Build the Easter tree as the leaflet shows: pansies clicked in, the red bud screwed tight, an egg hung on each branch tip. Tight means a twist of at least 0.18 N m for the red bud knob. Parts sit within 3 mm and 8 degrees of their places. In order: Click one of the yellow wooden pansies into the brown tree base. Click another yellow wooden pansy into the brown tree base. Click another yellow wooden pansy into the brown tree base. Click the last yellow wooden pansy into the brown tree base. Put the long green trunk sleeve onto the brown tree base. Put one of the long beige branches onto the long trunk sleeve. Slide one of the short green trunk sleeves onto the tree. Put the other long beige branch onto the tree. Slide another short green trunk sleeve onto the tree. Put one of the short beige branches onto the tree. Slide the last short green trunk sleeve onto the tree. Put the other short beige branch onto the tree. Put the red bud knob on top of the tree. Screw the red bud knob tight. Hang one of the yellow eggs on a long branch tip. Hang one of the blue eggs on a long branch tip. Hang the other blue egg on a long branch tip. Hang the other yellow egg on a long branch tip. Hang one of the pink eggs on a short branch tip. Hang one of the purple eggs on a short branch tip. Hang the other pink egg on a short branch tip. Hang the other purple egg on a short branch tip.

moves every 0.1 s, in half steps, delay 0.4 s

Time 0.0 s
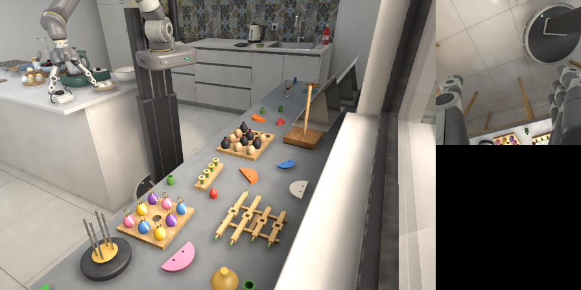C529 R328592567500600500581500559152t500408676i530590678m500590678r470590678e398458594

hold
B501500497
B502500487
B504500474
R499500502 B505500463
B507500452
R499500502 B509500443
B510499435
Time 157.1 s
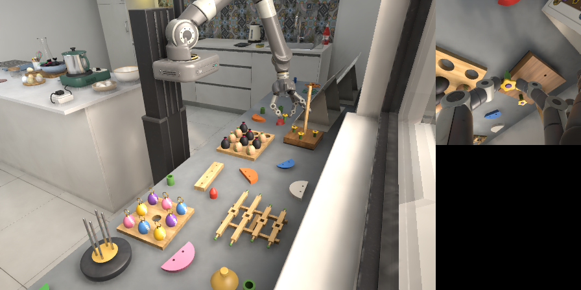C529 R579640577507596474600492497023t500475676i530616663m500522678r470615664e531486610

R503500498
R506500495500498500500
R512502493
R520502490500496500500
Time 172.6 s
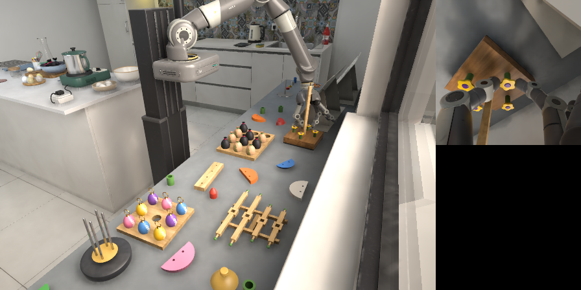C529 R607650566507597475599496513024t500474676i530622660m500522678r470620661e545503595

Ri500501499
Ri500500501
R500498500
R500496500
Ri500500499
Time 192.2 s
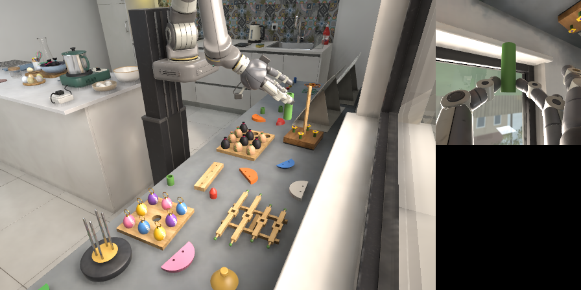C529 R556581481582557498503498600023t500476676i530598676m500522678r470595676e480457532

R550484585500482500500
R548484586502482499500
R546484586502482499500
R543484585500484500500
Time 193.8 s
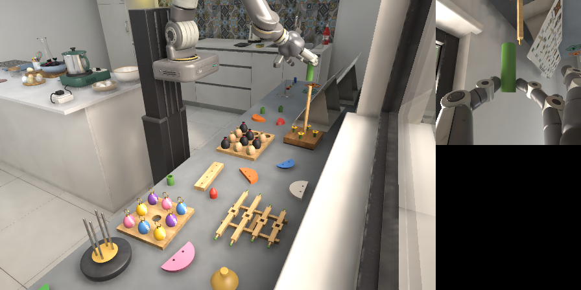C529 R593569546575557533461498592023t500476676i530598676m500522678r470595676e487451552

R507502512
R504500509
hold
hold
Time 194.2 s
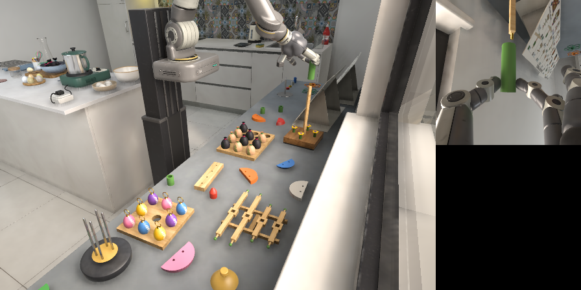C529 R597570553575557534460498592023t500476676i530598676m500522678r470595676e489452553

hold
R500502500
R502506499
R502512499
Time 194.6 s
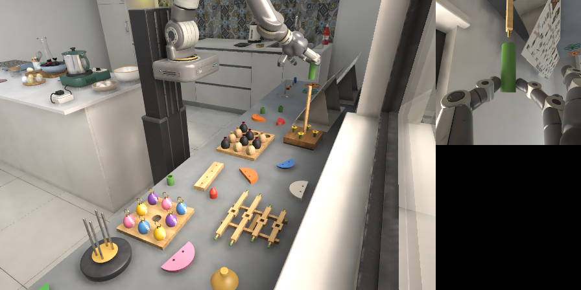C529 R597570554575557534460498592023t500476676i530598676m500522678r470595676e490452553

R500516500
R498520501
R500520500
R500520500
R500520500
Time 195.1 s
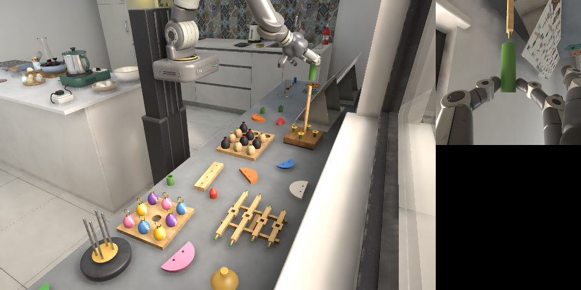C529 R598572554575557534460498592023t500476676i530598676m500522678r470595676e491453552

R499520498
R499520498
R499518498
R502516499
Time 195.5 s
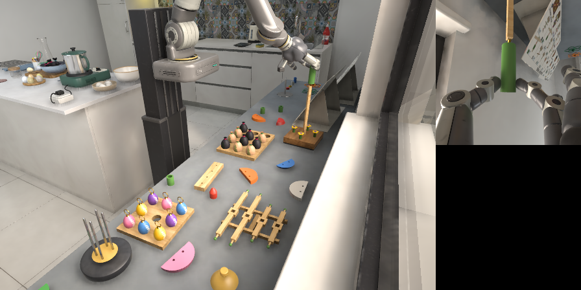C529 R598577554575557534460498592023t500476676i530598676m500522678r470595676e494455550

R502510499
R500506500
hold
hold
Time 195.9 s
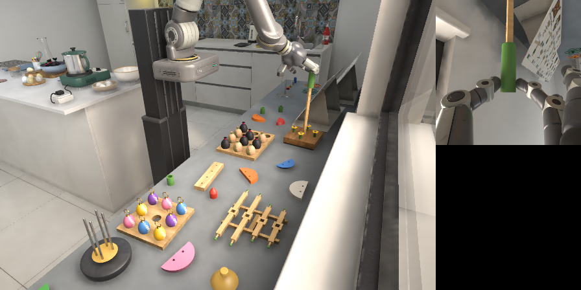C529 R598581554575557534460498592023t500476676i530598676m500522678r470595676e497457547

hold
R499502498
R499506498
R499510498
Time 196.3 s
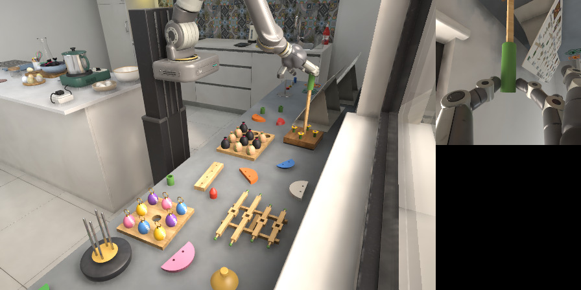C529 R598582554575557534460498592023t500476676i530598676m500522678r470595676e498457547

R500516500
R500522500
R500526500
R501530502
R500536503
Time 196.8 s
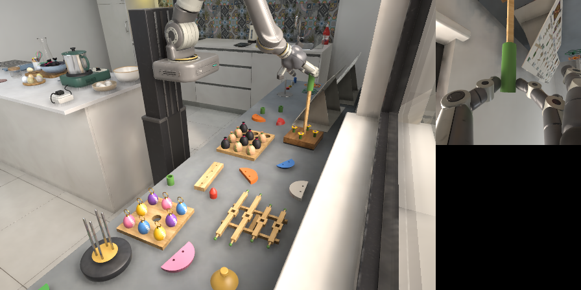C529 R598584554575557534460498592023t500476676i530598676m500522678r470595676e499458546

R501540502
R501544502e527530475
R500546500
R499544498
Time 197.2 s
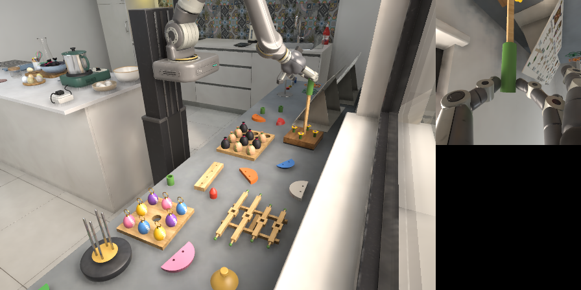C529 R598590554575557534460498592023t500476676i530598676m500522678r470595676e504462543

R497542500
R498542501
R498544501
R498544501
